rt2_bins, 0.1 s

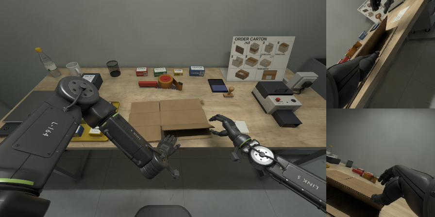R 454 -222 993, 54 52 -67, 76 5 65, 35, tips 13 16 105, 18 63 105, 3 63 105, -10 64 102, -23 65 92. L 362 -24 889, 6 -2 -100, -92 39 -6, 25, tips 46 -87 62, 23 -121 81, 3 -129 86, -15 -122 82, -34 -104 71. Base. Head 0 49. Camera 132 -2 1477, 66 0 -75, 0 -100 0

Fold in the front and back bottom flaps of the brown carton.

0 128 128 127 127 128 128 146 128 128 128 128 128 128 128 128 128 128 128 128 128 128 128 128 128 128 128 128 128 176 128 128 128 128 128 128 128 128 128 128 128 128 128 128 128 128 128 128 128 128
